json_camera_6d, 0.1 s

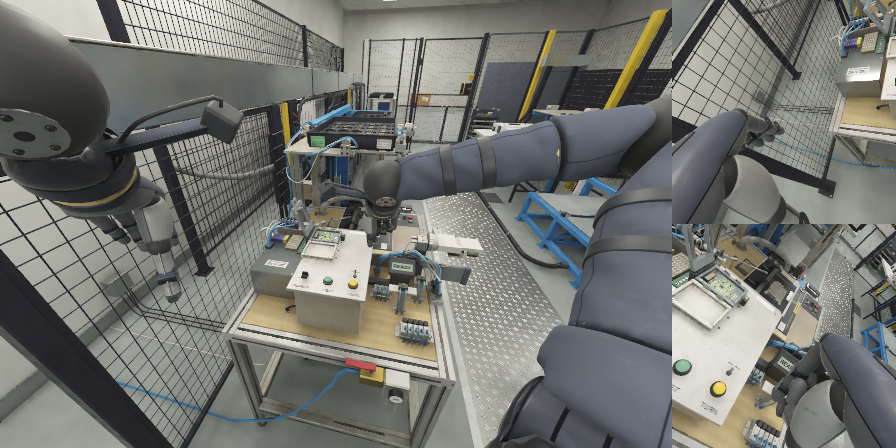R 84 46 583, 0 85 52, 19 -51 84, 0, tips 21 44 80, 17 48 124, 6 44 74, -10 40 66, -22 38 60. L -210 48 307, 0 86 51, 54 43 -72, 96, tips 15 12 123, 21 -106 124, 4 -106 125, -13 -107 122, -28 -104 102. Camera 1376, 0 -86 -51
{"right": {"position": [0.084, 0.046, 0.583], "rotation": [-0.982, -0.099, 0.162, 0.190, -0.512, 0.838], "gripper": 0.000, "thumb": [0.021, 0.044, 0.080], "index": [0.017, 0.048, 0.124], "middle": [0.006, 0.044, 0.074], "ring": [-0.010, 0.040, 0.066], "little": [-0.022, 0.038, 0.060]}, "left": {"position": [-0.210, 0.048, 0.307], "rotation": [0.840, -0.278, 0.466, 0.542, 0.428, -0.723], "gripper": 0.096, "thumb": [0.015, 0.012, 0.123], "index": [0.021, -0.106, 0.124], "middle": [0.004, -0.106, 0.125], "ring": [-0.013, -0.107, 0.122], "little": [-0.028, -0.104, 0.102]}}

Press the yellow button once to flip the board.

{"right": {"position": [0.096, 0.034, 0.557], "rotation": [-0.982, -0.095, 0.164, 0.190, -0.510, 0.839], "gripper": 0.000, "thumb": [0.021, 0.045, 0.081], "index": [0.018, 0.048, 0.125], "middle": [0.006, 0.044, 0.074], "ring": [-0.010, 0.040, 0.067], "little": [-0.022, 0.038, 0.060]}, "left": {"position": [-0.210, 0.048, 0.307], "rotation": [0.840, -0.277, 0.466, 0.543, 0.429, -0.722], "gripper": 0.096, "thumb": [0.015, 0.012, 0.123], "index": [0.021, -0.106, 0.124], "middle": [0.004, -0.106, 0.125], "ring": [-0.013, -0.107, 0.122], "little": [-0.028, -0.104, 0.102]}}
